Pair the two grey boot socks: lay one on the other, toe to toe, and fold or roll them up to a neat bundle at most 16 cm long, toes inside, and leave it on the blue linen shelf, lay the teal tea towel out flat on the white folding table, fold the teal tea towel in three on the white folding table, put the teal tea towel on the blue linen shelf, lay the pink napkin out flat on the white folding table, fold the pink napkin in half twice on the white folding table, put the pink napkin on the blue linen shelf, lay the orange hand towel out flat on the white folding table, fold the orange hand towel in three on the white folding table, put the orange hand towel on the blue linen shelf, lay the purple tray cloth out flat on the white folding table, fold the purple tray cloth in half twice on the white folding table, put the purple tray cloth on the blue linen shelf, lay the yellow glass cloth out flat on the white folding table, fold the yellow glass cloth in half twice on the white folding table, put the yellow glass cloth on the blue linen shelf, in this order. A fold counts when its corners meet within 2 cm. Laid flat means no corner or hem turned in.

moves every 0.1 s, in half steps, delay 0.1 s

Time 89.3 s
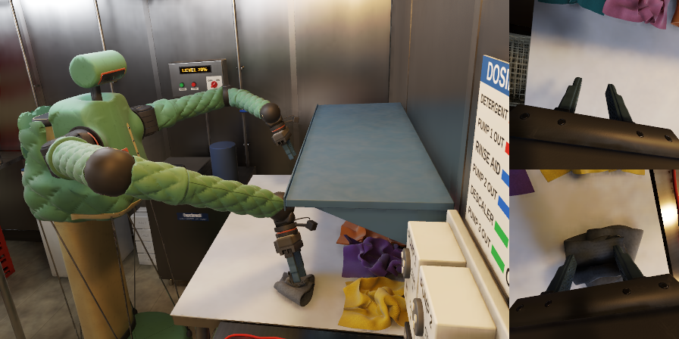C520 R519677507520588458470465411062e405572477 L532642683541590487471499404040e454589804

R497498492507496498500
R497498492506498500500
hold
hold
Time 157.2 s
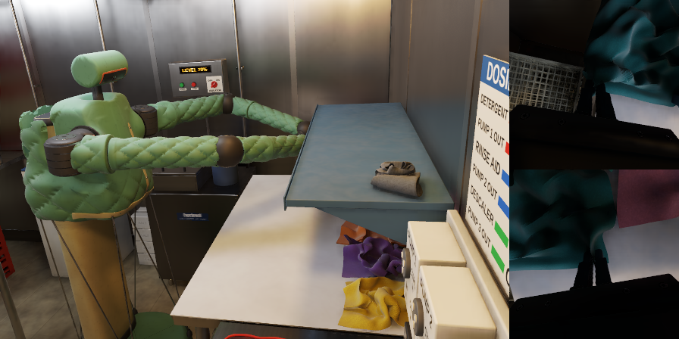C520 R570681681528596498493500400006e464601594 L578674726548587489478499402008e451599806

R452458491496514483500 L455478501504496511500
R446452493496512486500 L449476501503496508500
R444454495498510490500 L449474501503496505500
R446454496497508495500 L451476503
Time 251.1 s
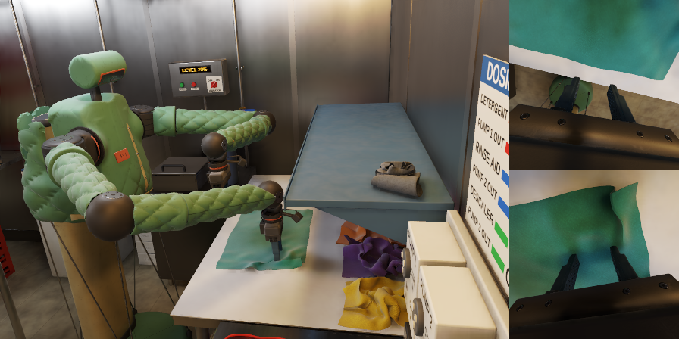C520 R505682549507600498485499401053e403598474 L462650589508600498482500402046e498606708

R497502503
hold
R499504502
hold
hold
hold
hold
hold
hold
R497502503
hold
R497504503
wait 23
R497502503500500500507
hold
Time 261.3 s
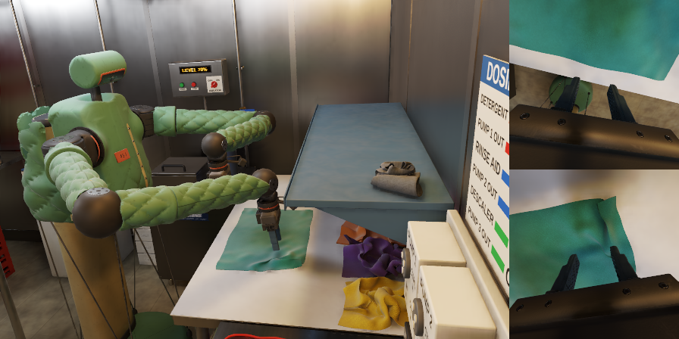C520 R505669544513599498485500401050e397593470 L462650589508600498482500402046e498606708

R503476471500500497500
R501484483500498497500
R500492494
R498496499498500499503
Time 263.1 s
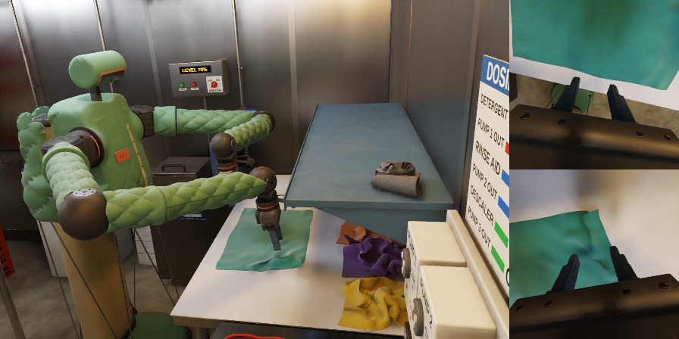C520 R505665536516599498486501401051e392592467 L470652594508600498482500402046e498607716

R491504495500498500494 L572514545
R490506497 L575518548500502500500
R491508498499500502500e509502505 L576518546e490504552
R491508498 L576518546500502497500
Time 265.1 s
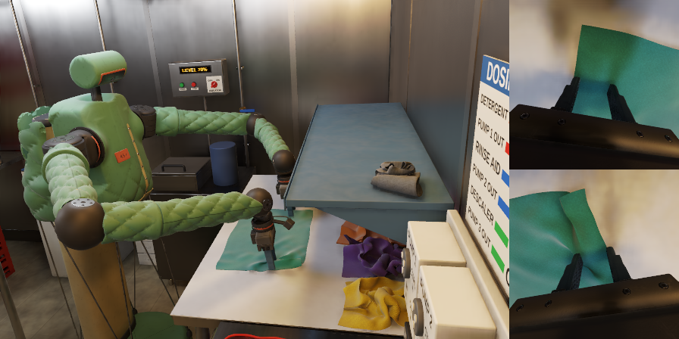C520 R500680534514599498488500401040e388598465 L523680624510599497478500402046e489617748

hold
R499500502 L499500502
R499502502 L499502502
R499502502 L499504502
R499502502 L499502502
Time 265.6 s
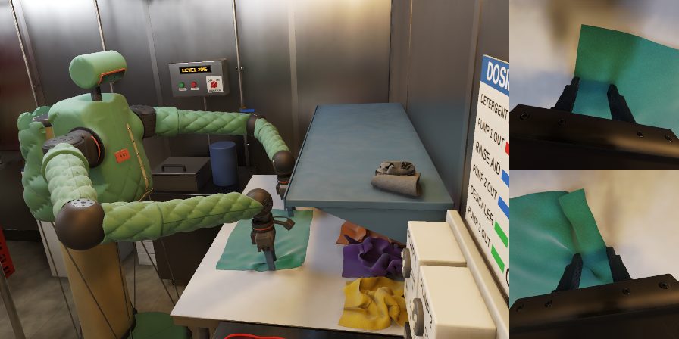C520 R500681534514599498488500401040e389598465 L523681623511599497478500402046e489617748

R500502503 L499502502
R500502503 L500504503
R499504502
R499504502500500500492 L499502502500500500491
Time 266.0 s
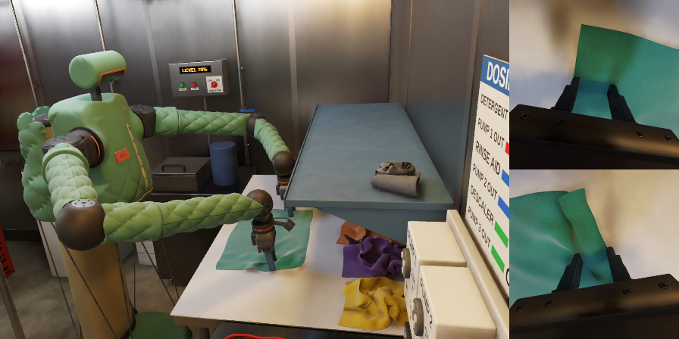C520 R500681534514599498488500401040e389599466 L523681624511599498478500402046e489618748

R500502503 L498504499
R499504504497500500490 L498504496500500500490
R500504506 L498504496500500500496
R499502507500500500494 L498502496500500500490
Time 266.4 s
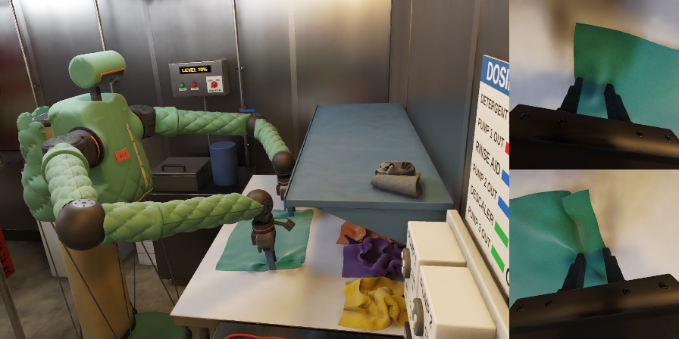C520 R500682534514599498488500401029e389599466 L523681623511599498478500402036e489618747

R499502507 L495502496
R499502504500500500496 L495502496500500500495
R499502507 L495502496
R499502507498500499494 L497502497498500499494
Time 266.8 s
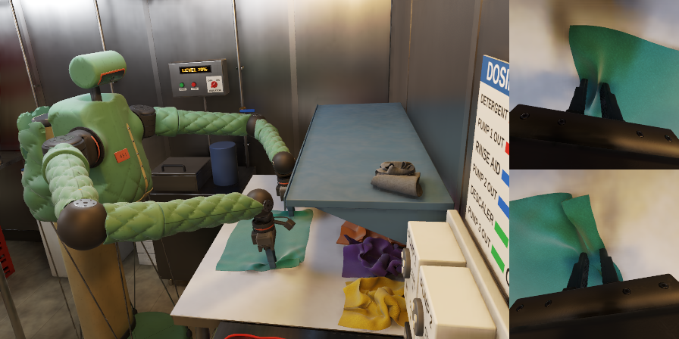C520 R500682535514599498488500401019e390599466 L523681622510599498478501402022e490618746

R499502507 L497502497
R499502507499500502496 L497504497500500500494
R499502507 L495502496
R499502507500500500497 L497502497499500502497
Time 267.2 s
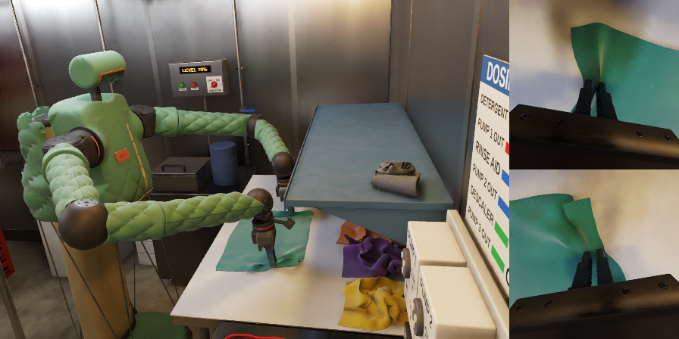C520 R500681536514599498488500401009e391599467 L523681621511599498478500402010e490618745

R498502506 L497502495
R498502506500500500495 L497504495500500500495
R499502507
L497502497
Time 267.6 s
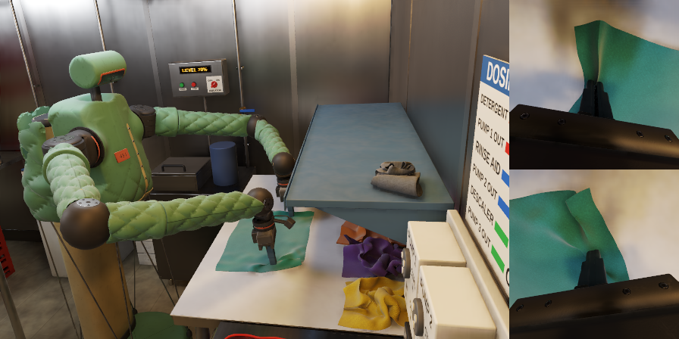C520 R501682537514599498488500401000e391599467 L522681619510599498478500402002e490618744

R499502504
hold
hold
L499504502
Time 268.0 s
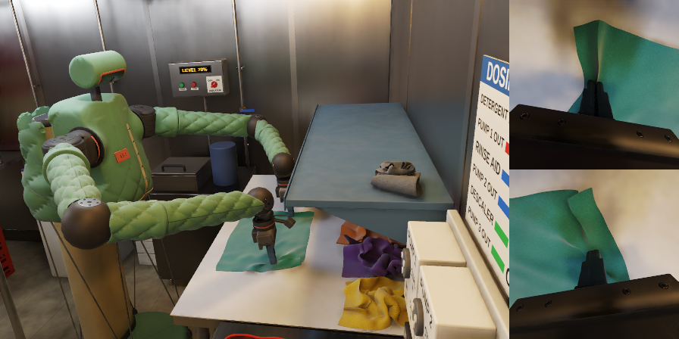C520 R501682538514599498488500401000e392599467 L522681619510599498478500402002e491618743

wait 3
R497494503500500500514
R497490503501500498510
R497484500
R497480497503500500506
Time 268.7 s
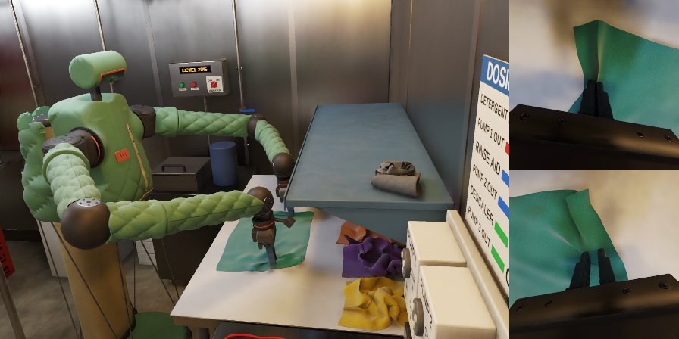C520 R500681538514599499488500401010e391599467 L522681619510599498478500402002e491618743

R497484495
R495490490504498498526
R495494485506498500500
R493498481506500500511
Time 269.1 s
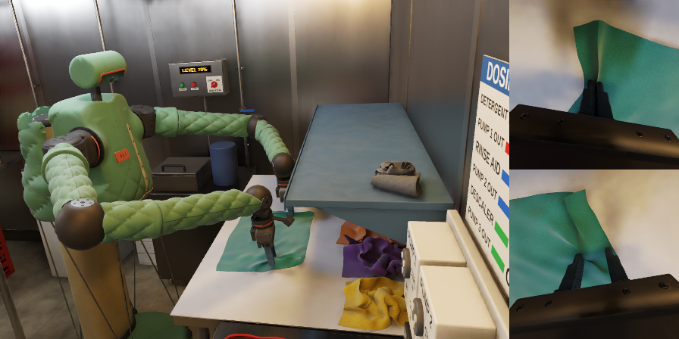C520 R500678536515599502489503401036e389598466 L522681619510599498478500402002e491618743

R491498479506500500500
R491498482
R495498490
R498502499501500498500 L497502503
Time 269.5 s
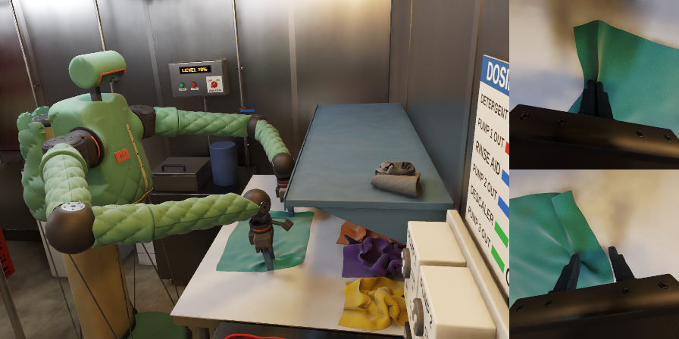C520 R499679531514599505489506401047e384599463 L522681619510599498478500402002e491618743

R502506501
R500508503500500500504
R499508502
R497508500
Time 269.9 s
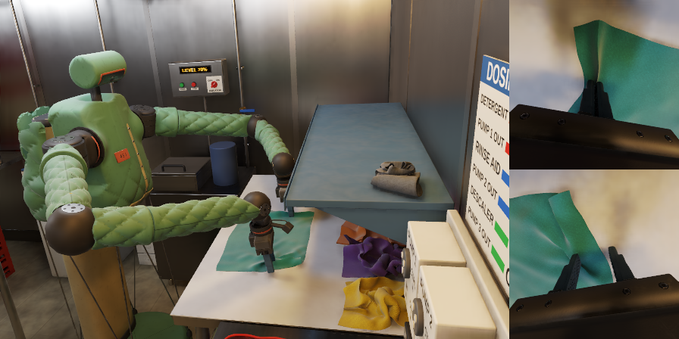C520 R499680531515599506489507401047e384600463 L522681619510599498478500402002e490618744

R496504502500500500497
R497500503
hold
hold
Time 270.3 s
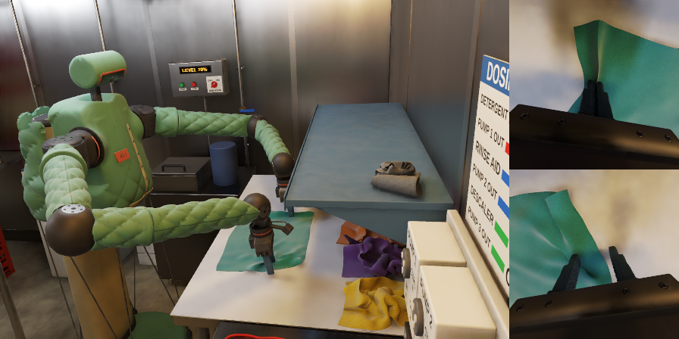C520 R499681531515599505489507401048e384600463 L522681619511599498478500402002e490618744

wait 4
R497502503
hold
hold
R499504504
hold
hold
R499502504503500500494
R499502507
R499502510503500500488
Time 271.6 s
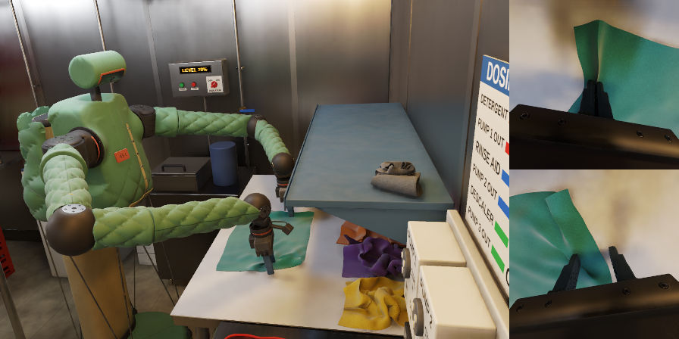C520 R499681531515599505489507401048e384600463 L522681619511599498478500402002e490618743

R500502513504500498500
R500502513506498500490
R500502516506498500490
R500500516507500498495
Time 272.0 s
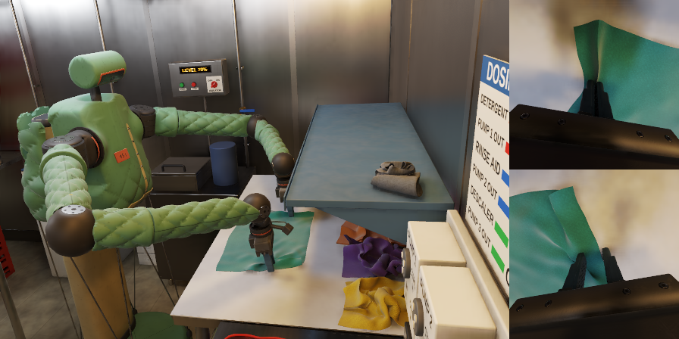C520 R499681532515599507490508401028e384601463 L522681618510599498478500402002e490618744

R500500516507500498500
R500500513508498499493
R501500514511498499500
R501500511511498499494
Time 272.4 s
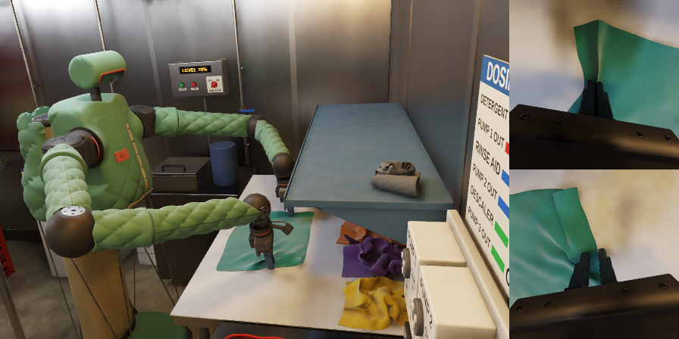C520 R499681534515598511490512401016e384602463 L522681618510599498478500402002e490618744

R501500511511498496500
R501500511510500498496
R500500513
R499500510
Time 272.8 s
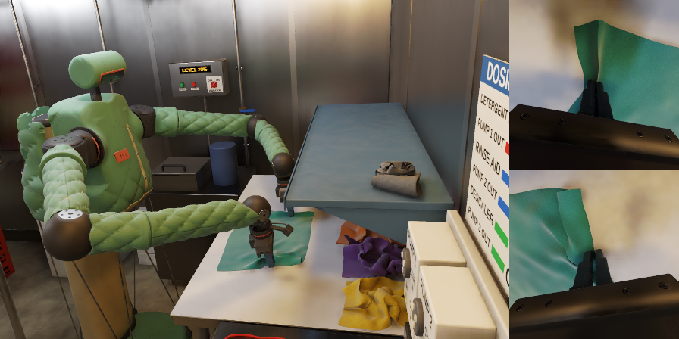C520 R499681535516597518491520402006e382603463 L522681619510599498478500402002e490618744

hold
R499500504
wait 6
R500502503
hold
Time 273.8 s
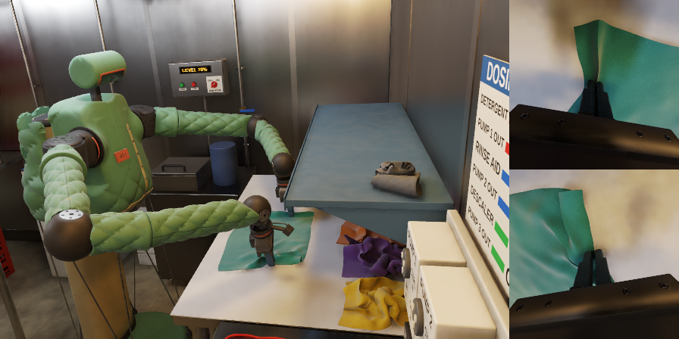C520 R499681536516597519491521403006e382603463 L522681619510599498478500402002e490618744

R497500503
hold
R499502502498500499490
hold
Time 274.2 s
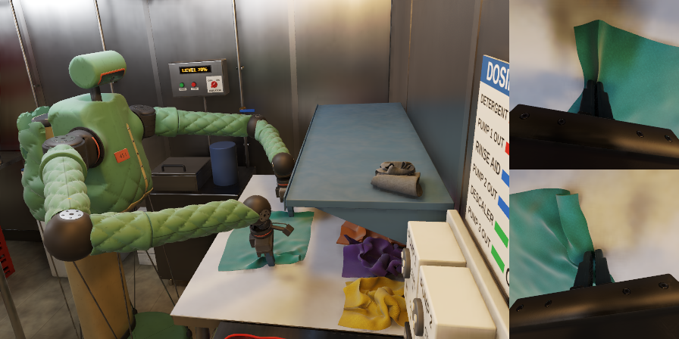C520 R499681537516597519491521403006e382604463 L522681619510599498478500402002e490618744

hold
R499500502
hold
R499502502
hold
hold
hold
R499500502
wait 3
R497498497497500500500
R497496495494500500500 L497498503
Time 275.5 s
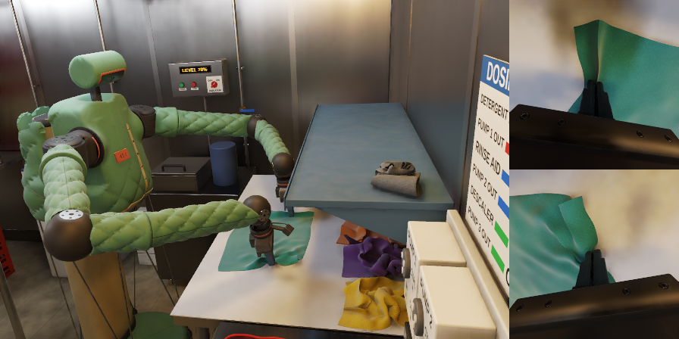C520 R499681537516597519491520402002e382604463 L522681619510599498478500402002e491618743

R495492490492502501500 L499494504
R495488488489502501500 L499490504
R495488488489502501500 L497488503
R495490493493500502500 L497490503
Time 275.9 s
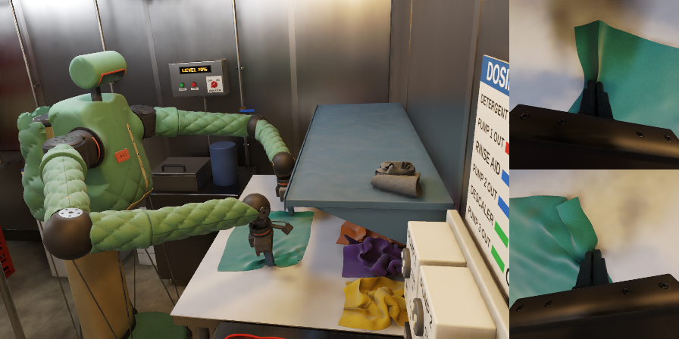C520 R499680534516598513490514401002e382602463 L522680619510599498478500402002e490618744

R496492499496500502500 L497492503
hold
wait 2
R499496502
R498496499
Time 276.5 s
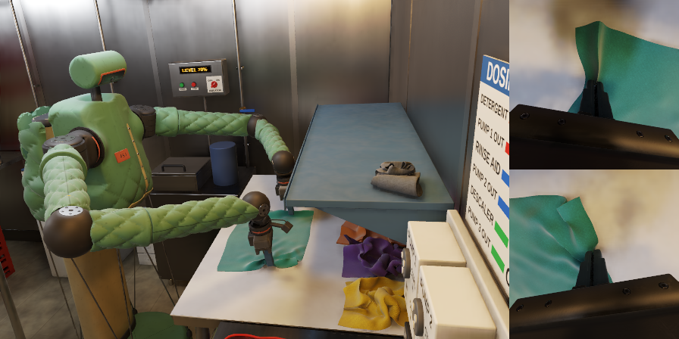C520 R498679533515598510490512401002e383601463 L522679619510599498478500402002e490618744

R497496497
R495496496498500499500
R497496495
R498496493497500500500
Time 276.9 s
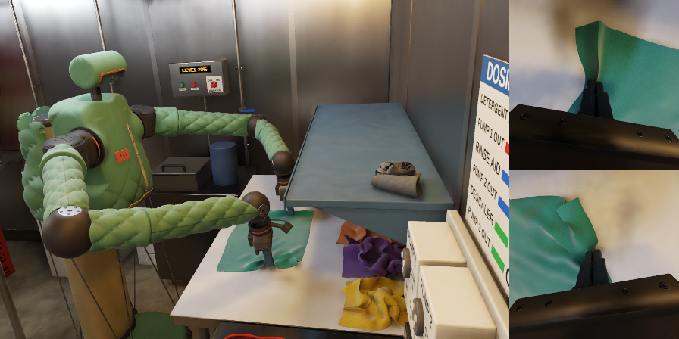C520 R498679532515598510490512401002e382601462 L522679619510599498478500402002e490618744

R499498492
R498498490
R496498489497500500500
R496496489
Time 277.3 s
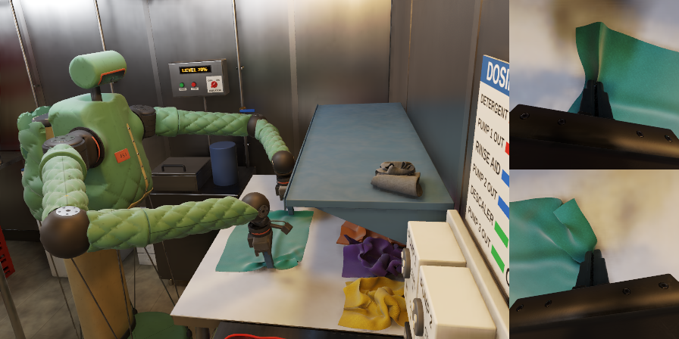C520 R498679530515598509490511401002e381601462 L522680619510599498478500402002e490618744

R496496489497502500500
R496496489
R496496489497500500500
R496498489
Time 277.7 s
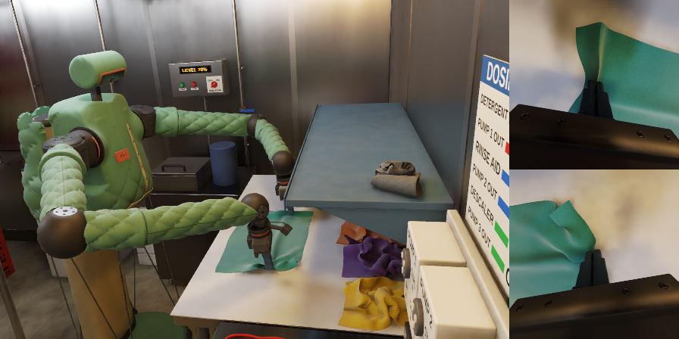C520 R498679527515599508490509401002e380601462 L522679619510599498478500402002e490618744

R496498489497500500500
R496498486
R496496489497500500500
R496496489496502502500
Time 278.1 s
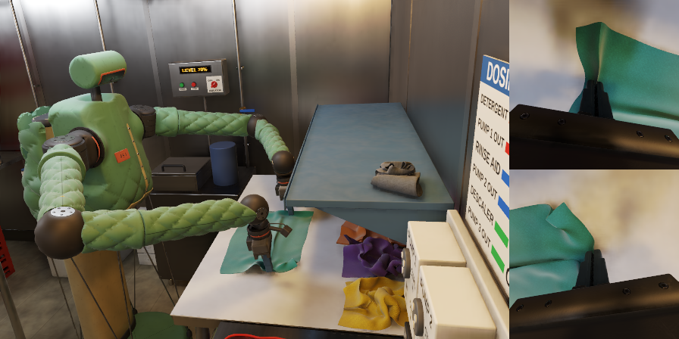C520 R497679525515599507490508401002e379601461 L522679619510599498478500402002e490618744

R496498489
R498498487497500500500
R498498487496500499500
R496496486
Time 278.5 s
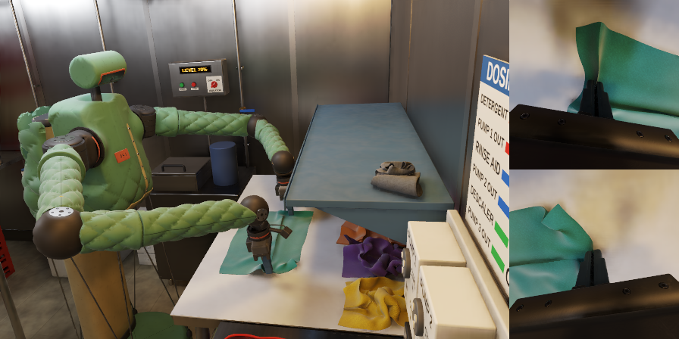C520 R497679522515599506489507401002e378600461 L522679618510599497478499402002e490618744

R495496488496500502500
R496496486496500502500
R496498486
R496498486494500500500
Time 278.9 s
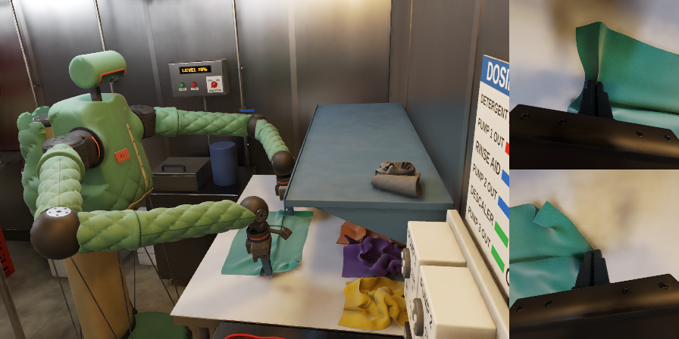C520 R497679520514599504489506401003e377600460 L522679618510599497478499402002e490618744

R495498485
R496496483
R496498483494502500500
R496498483
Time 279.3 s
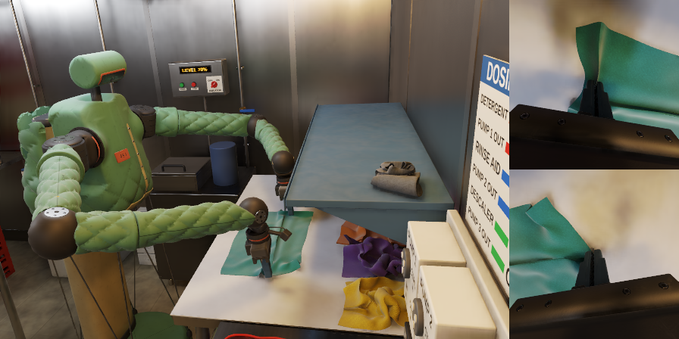C520 R496679517514599503489505401003e376600460 L522679618510599497479499402002e490618744

R497496503500500500500 L499498502500500500500
R499496507497500500500
hold
L501496508
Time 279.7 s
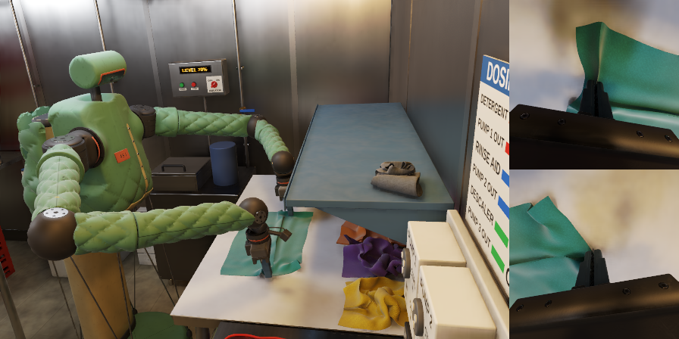C520 R496679517515599503489505401003e376600460 L522680617510599496479498402002e490618744

R497498497
hold
hold
R496498499496500502500
R496500502 L501498508
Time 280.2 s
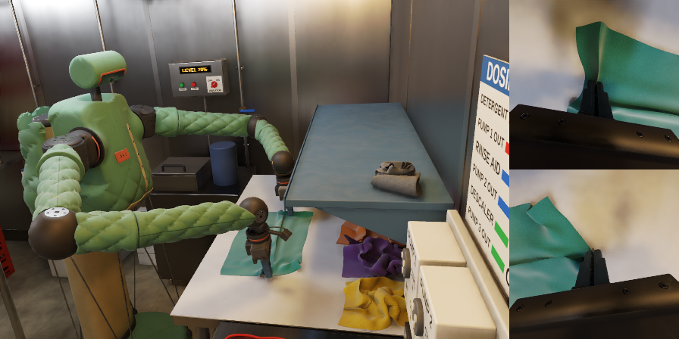C520 R496679517515599502489504401003e376600460 L522679617510599496479498402002e490618744

R498500506 L502500510
R499500510 L502502510
R499502510 L501502508504500498500
R499502510 L501500508
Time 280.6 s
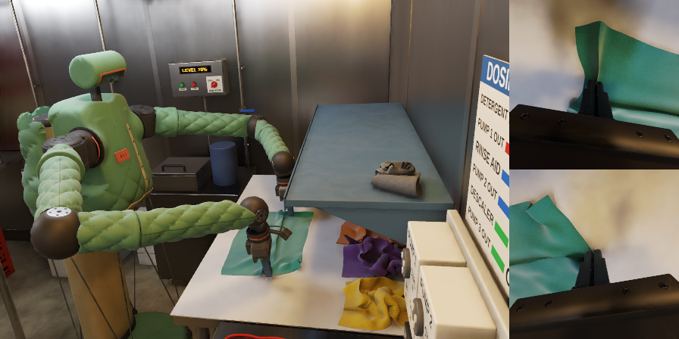C520 R496680519514599502489503401003e377600461 L522680618510599496479498402002e490619744

R498504512497500500500 L499500507
R498504512 L499500507
hold
L500498506
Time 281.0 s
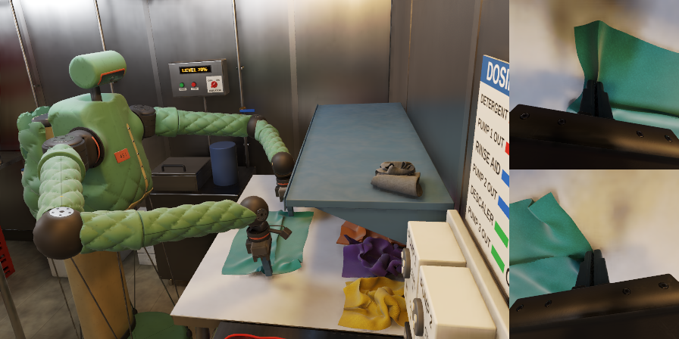C520 R497680521514599501489503401002e378601461 L522681618510599497479500402002e490619744

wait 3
L499498504
L499500504
hold
L500500506
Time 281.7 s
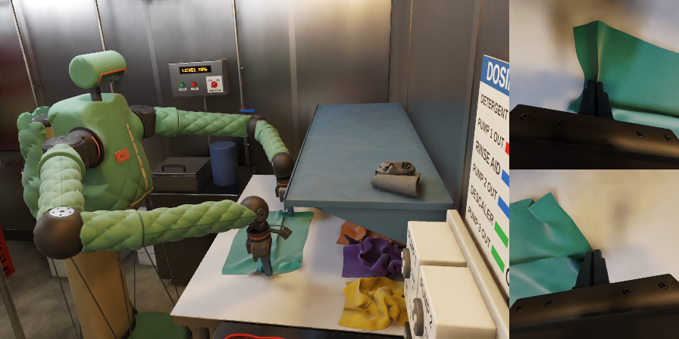C520 R497680521514599501489503401002e378601461 L522681619510599497479500402002e490619744

L500502506
L499502504
R499500502497500500514 L500502506503502500515
R498500499497500500504 L501502508503502500506
R498500499499500502503 L501502511500500500507
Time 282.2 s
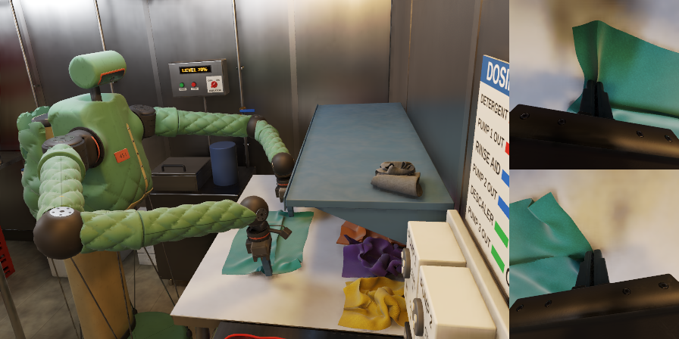C520 R496680521514599501489502401005e378601461 L522681619511599498478500402007e490619744

R497496500 L500500513
R499496502 L500498513500500500514
R500498500498500499504 L499498510
R498500499500500500508 L499498510500500500507
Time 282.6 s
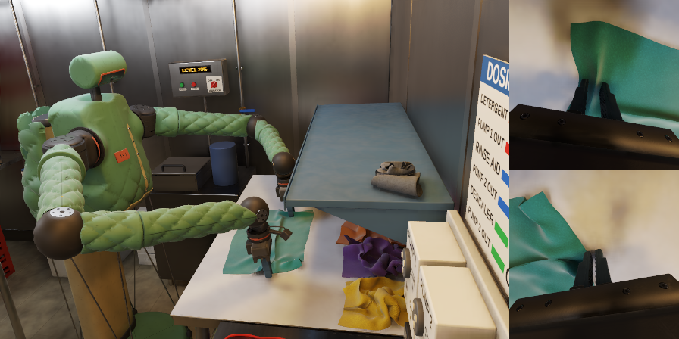C520 R496681520514599500489502401006e378601461 L523681621510599498478500402020e490619745

R498500499 L499498510
R498500499500500500503 L501498511500500500507
L501498511
R497500500498500499503 L499498510500500500507
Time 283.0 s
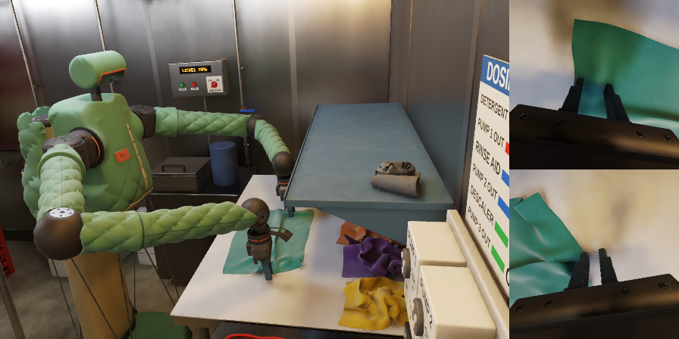C520 R497682519513599500489502401017e378601461 L523681622510599498478501402034e489619747

R498500499 L501498508
R498500499500500500504 L501498508500500500507
R498502499 L501498508
L499498507
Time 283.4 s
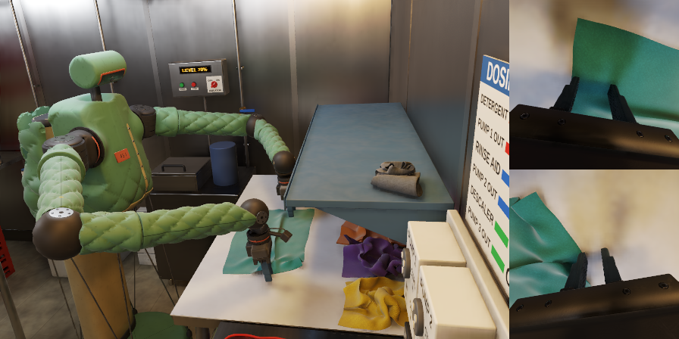C520 R496682519514599500489502401024e378601461 L523681624510599498478501402048e489619748

R497500500
hold
hold
R499500502
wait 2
R499488502498500499504 L497484503
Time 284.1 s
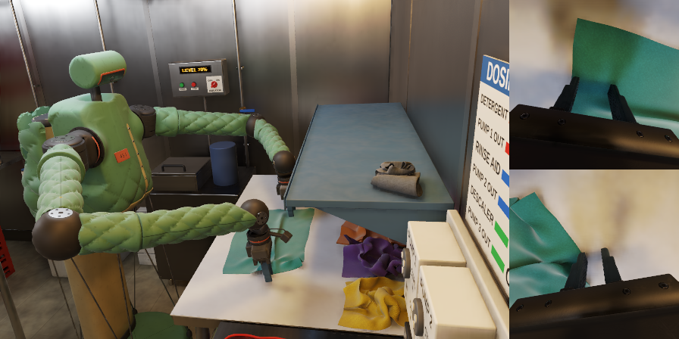C520 R496682518514599501489502401024e378601461 L523681624510599498478501402048e489619749

R500474503498500496510 L496472505
R500462503498500496500 L492460506
R497458503498500496504 L488454505
R499458507 L484448507498500499500
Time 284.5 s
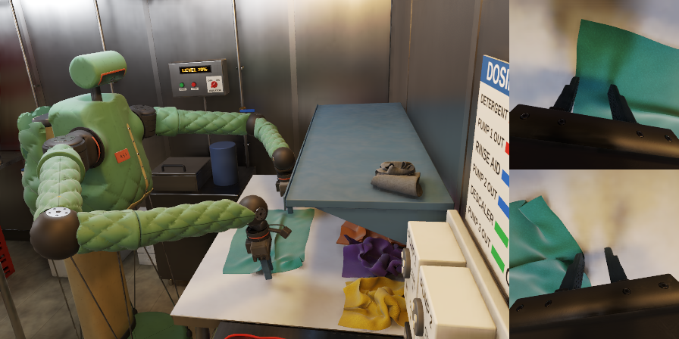C520 R497678518516599500489502401034e376600460 L523677625510599498478501402048e489617749

R504460514498502499504 L481446507
R508462525 L481442507e504476498
R510464532499502502503 L476436506500498497500
R511464533499504502500 L471434507
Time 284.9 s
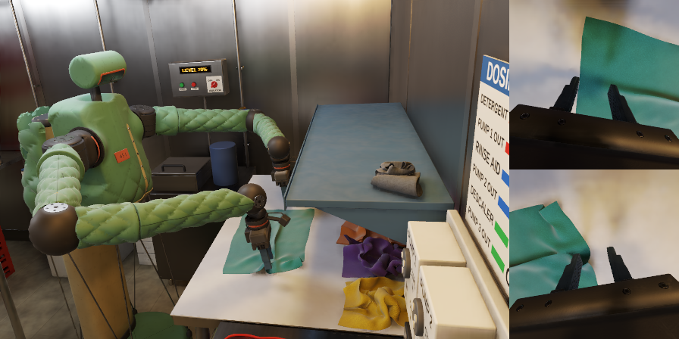C520 R498669521517598499488501401042e377597461 L519665626511599498478500402048e489612752

R511466533 L465438507498500499500
R509468529498502499500 L468444507498500499500
R508472528498502499500 L472452505500500497500
R507480522 L478464505
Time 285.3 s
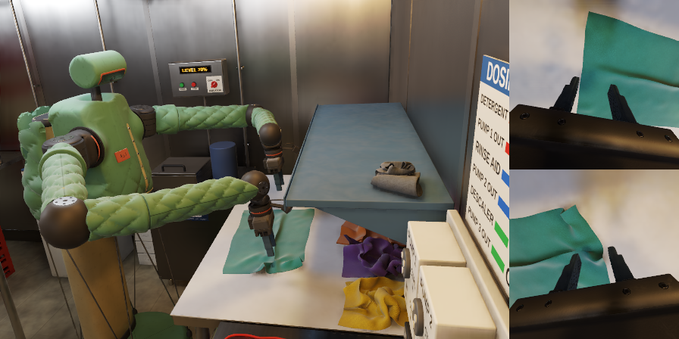C520 R500663527517599498486500401045e382595463 L513652627513599497479500402048e489607753

R504488514499502502506 L485478503498498499500
L493488502
R499496504500500500497 L497494503500500500500e504494493
Re513500506
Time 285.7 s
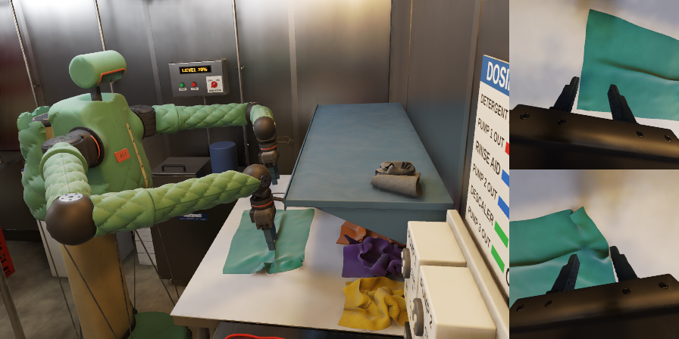C520 R501660530516599497485499401051e385594464 L509647627514599497480500402048e489605754

hold
hold
hold
L499498502
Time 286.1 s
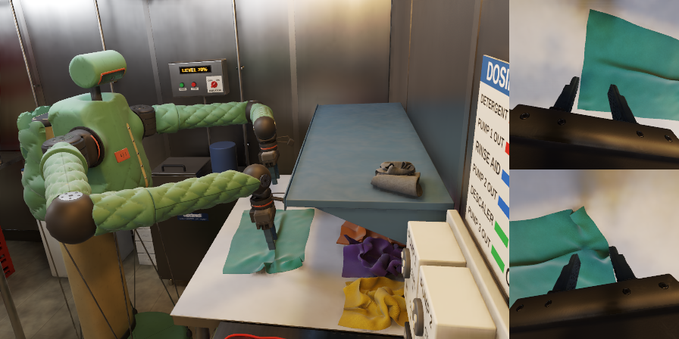C520 R501660530517599497485500401048e385593464 L509647627514599497480500402048e489603754

hold
hold
R492496503 L498498493
R485498505498500499500 L499498483498500499503
R475498505 L501500472
